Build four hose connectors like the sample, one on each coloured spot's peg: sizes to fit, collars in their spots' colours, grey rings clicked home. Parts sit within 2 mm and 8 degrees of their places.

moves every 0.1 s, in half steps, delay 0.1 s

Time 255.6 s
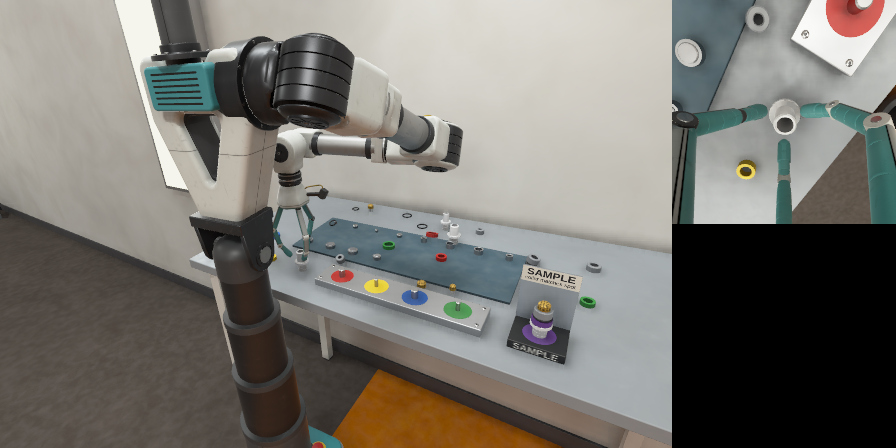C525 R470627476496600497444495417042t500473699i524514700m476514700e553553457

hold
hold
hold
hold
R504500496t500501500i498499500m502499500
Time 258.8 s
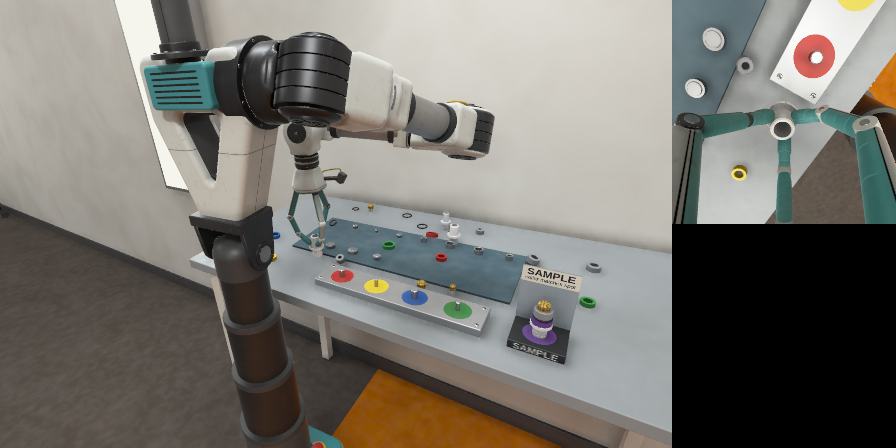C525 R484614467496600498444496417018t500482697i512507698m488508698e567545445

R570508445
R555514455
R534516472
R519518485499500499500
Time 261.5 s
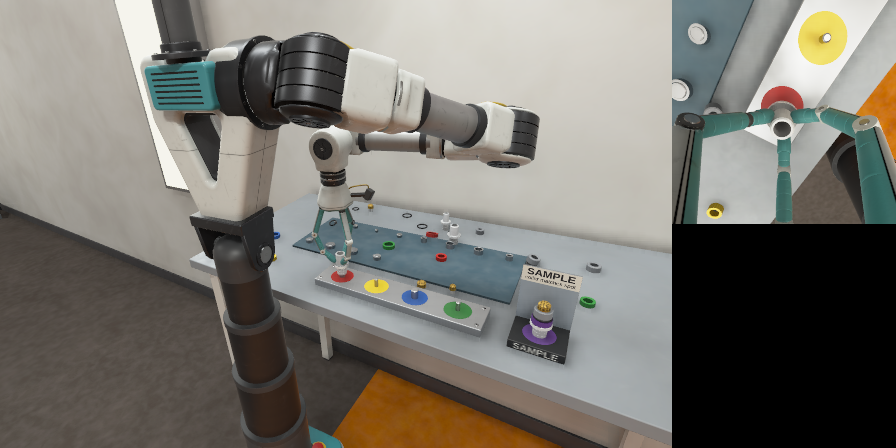C525 R498622456496600497444495417018t500482697i513507698m488507698e577544427

R503512497e500504500
R503508497
hold
hold
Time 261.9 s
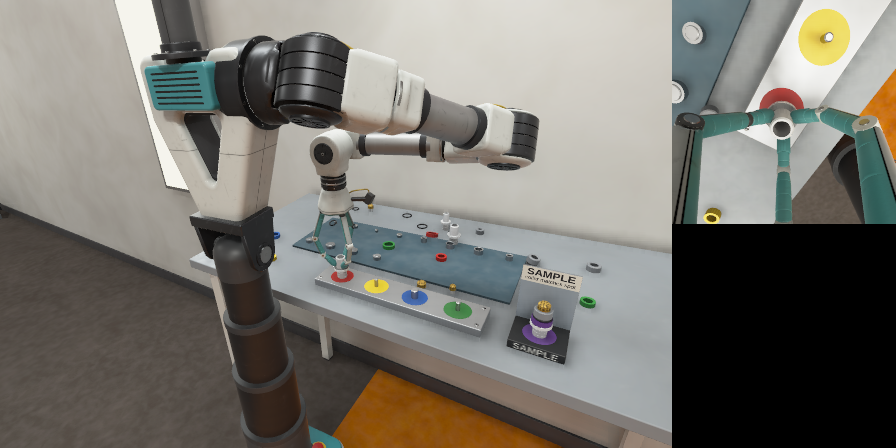C525 R498624456496600497444495417018t500482698i512507698m488507698e577545426

hold
Rt500512496i485489493m515490493
Rt500501500i500500501m500500501
Rt500499500i501500500m499500500
Rt500499500i501501500m499501500
Rt500498499i501501499m499501499
Rt500498500i502501500m498501500
R500502497t500491501i510505501m490506501
Ri510506501
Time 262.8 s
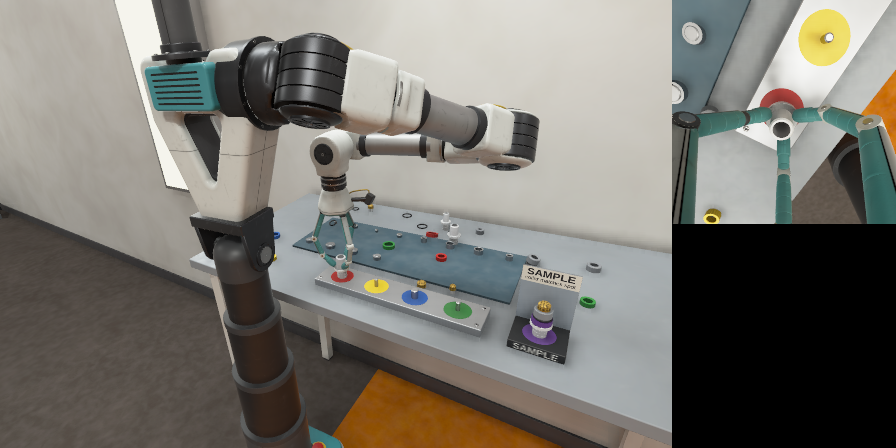C525 R498624456496600497444495417026t500478698i516509698m484509698e577545426

Rt500495501
hold
Rt500500501
Rm499501501
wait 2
R501492499t500499500i502501501m499501500
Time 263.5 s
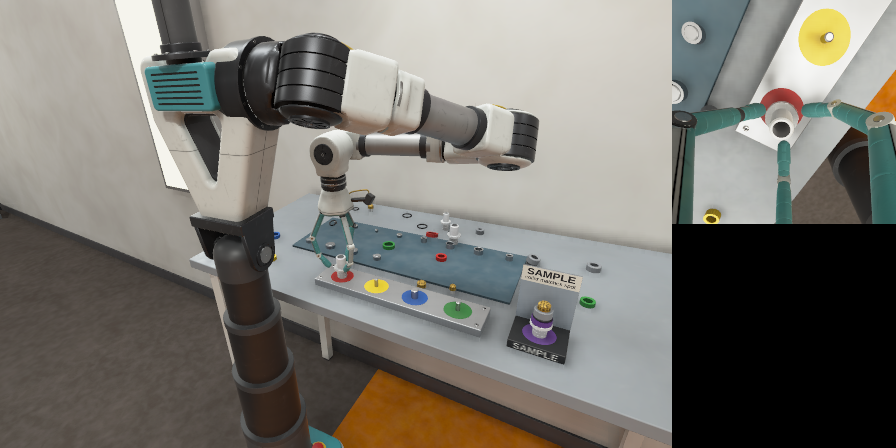C525 R498624456496600497444495417046t500470700i525514699m474515700e577545426

R503480497
R501462499i501501500
R503448500
R516438512499506501500
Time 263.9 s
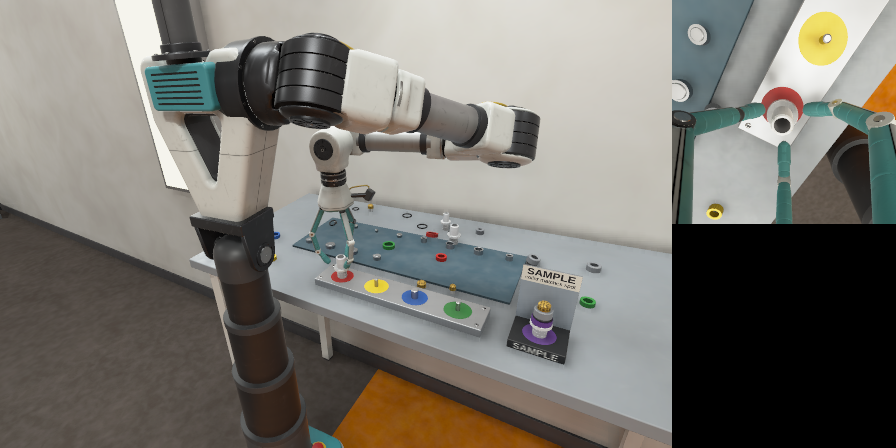C525 R498621456496600497444495417048t500470700i526515700m474515700e578544427

R537438528497512500500
R563456550494518500500
R582476565493520502500
R592492574492524500500
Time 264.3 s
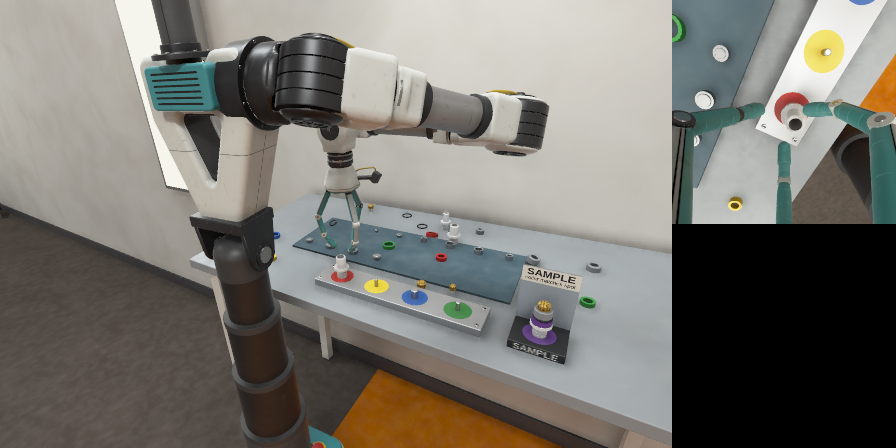C525 R504612461496600495439494421048t500470700i526515699m474516700e580538426

R597498575492526500500e513474480
R598500579492530500500e509478490
R598502582492532500500e506482500
R600502584492532500500
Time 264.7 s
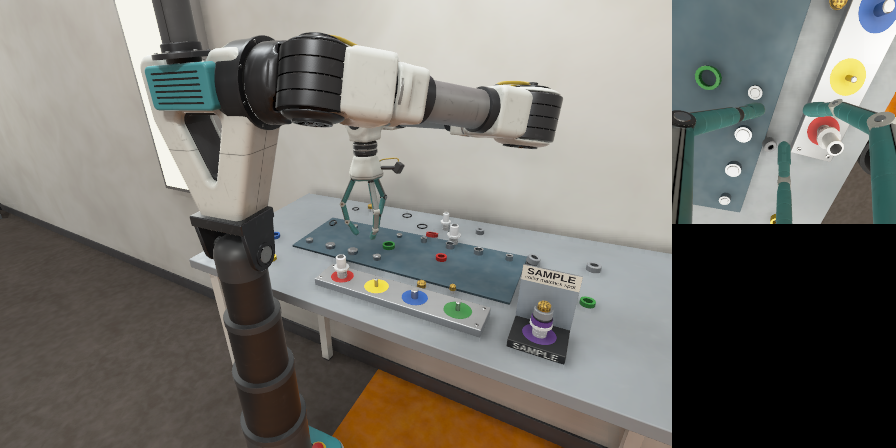C525 R518611473494599491428489431048t500470700i526515699m474516700e583534421

R600502584490534502500
R600502581490534502500
R601502579492536500500
R600504578490536499500
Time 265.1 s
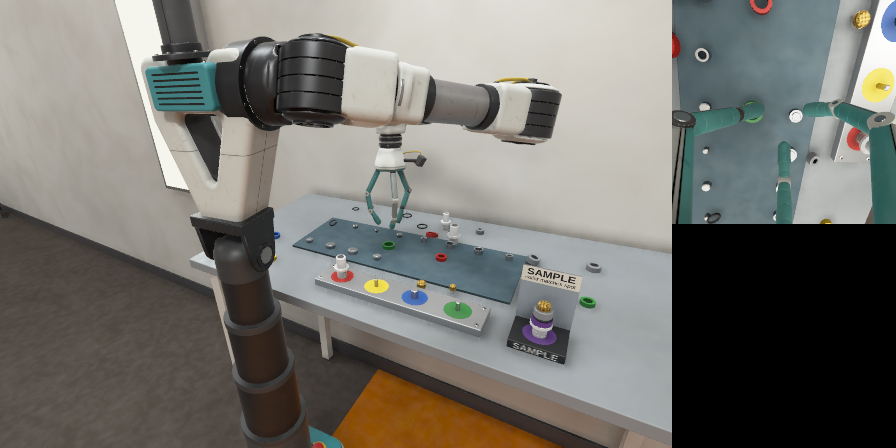C525 R533611485491599486417484447048t500470700i526515699m474516700e582533423

R598506577490534499500
R598506577490534499500
R597506575492532500500
R598504574492532500500
